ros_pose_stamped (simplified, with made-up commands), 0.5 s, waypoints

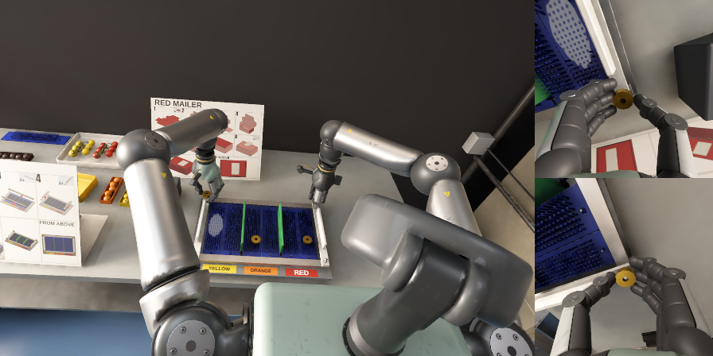R 632 -82 46, -4 0 -100, 96 -29 -4, 25, tips 0 -20 145, 23 16 146, 0 23 147, -23 16 146. L 632 311 44, -6 0 -100, 39 92 -2, 27, tips 0 23 145, 23 -19 146, 0 -22 147, -23 -17 147. Base. Camera -81 181 806, 73 -8 -68, 0 -99 11
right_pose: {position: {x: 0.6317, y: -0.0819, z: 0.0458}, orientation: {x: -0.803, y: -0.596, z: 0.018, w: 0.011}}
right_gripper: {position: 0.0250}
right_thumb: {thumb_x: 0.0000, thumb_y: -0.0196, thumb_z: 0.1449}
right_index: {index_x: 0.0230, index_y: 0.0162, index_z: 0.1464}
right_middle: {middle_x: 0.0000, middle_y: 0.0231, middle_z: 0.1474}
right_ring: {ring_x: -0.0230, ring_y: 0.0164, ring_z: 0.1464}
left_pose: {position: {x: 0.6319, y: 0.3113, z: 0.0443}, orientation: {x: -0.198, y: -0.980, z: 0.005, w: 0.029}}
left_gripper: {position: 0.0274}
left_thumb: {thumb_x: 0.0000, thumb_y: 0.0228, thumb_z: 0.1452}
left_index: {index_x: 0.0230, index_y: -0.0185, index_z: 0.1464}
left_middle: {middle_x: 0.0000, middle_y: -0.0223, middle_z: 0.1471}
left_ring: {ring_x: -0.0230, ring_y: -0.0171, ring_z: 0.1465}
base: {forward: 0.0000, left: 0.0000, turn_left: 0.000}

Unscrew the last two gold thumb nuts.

right_pose: {position: {x: 0.6314, y: -0.0838, z: 0.0462}, orientation: {x: -0.484, y: -0.875, z: 0.013, w: 0.016}}
right_gripper: {position: 0.0074}
right_thumb: {thumb_x: 0.0000, thumb_y: 0.0043, thumb_z: 0.1340}
right_index: {index_x: 0.0230, index_y: 0.0055, index_z: 0.1426}
right_middle: {middle_x: 0.0000, middle_y: -0.0007, middle_z: 0.1392}
right_ring: {ring_x: -0.0230, ring_y: 0.0067, ring_z: 0.1431}
left_pose: {position: {x: 0.6302, y: 0.3122, z: 0.0447}, orientation: {x: 0.228, y: -0.973, z: -0.008, w: 0.027}}
left_gripper: {position: 0.0080}
left_thumb: {thumb_x: 0.0000, thumb_y: -0.0056, thumb_z: 0.1323}
left_index: {index_x: 0.0230, index_y: -0.0051, index_z: 0.1413}
left_middle: {middle_x: 0.0000, middle_y: -0.0003, middle_z: 0.1390}
left_ring: {ring_x: -0.0230, ring_y: -0.0025, ring_z: 0.1408}
